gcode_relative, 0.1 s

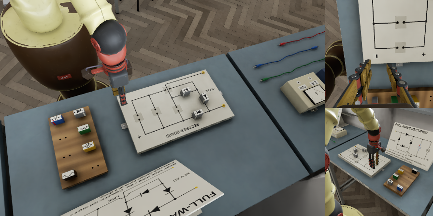R 498 215 104, 0 1 -100, 100 5 0, 38. Camera 883 170 743, -40 24 -88, 35 93 9

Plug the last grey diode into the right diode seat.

G91 G1 X-2.3 Y-22.7 Z-0.5
